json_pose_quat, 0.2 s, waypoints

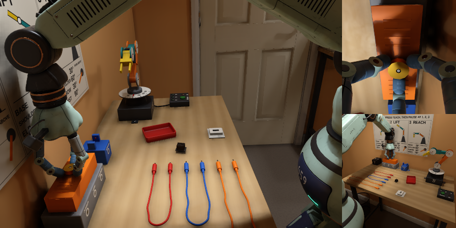R 608 56 102, -1 1 -100, 85 -53 -1, 26, tips 0 -21 146, 18 10 146, -18 10 146. Base. Camera 371 509 433, 3 -90 -43, -100 0 -6
{"arm": {"position": [0.608, 0.056, 0.102], "rotation": [0.006, -0.874, -0.486, 0.003], "gripper": 0.026, "thumb": [0.000, -0.021, 0.146], "index": [0.018, 0.010, 0.146], "middle": [-0.018, 0.010, 0.146]}, "base": [0.000, 0.000, 0.000]}

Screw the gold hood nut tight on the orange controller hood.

{"arm": {"position": [0.608, 0.056, 0.103], "rotation": [0.006, -0.871, -0.491, 0.003], "gripper": 0.034, "thumb": [0.000, -0.025, 0.146], "index": [0.022, 0.013, 0.146], "middle": [-0.021, 0.012, 0.146]}, "base": [0.000, 0.001, 0.000]}
